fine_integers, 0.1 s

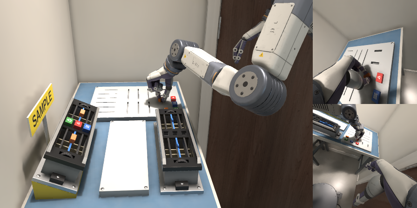R 332 44 138, -20 2 -98, 71 69 -13, 96, tips 15 -12 123, 21 106 124, 4 106 125, -13 107 122, -28 104 102. L 457 367 16, 0 0 -100, -98 -22 0, 0, tips 15 -36 124, 16 -58 125, 7 -44 67, -10 -40 59, -21 -40 53. Base. Camera -352 943 470, 74 -51 -44, -56 -83 1
33237,4389,13770,-11620,-27018,863,9600,1496,-1202,12307,2111,10566,12424,395,10634,12532,-1254,10669,12162,-2814,10437,10222,45695,36698,1615,-24539,19594,-2,0,1494,-3597,12418,1584,-5787,12523,650,-4401,6702,-964,-4032,5873,-2128,-4010,5322,0,0,0

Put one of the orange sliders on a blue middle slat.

33239,4376,13790,-11620,-27018,862,9600,1492,-1200,12307,2112,10562,12425,393,10631,12533,-1256,10666,12164,-2815,10434,10224,45695,36696,3636,-24537,19592,-5,0,1678,-4864,12010,1758,-4584,12119,649,-4401,6427,-968,-4129,5695,-2125,-4107,5153,5,1,-1
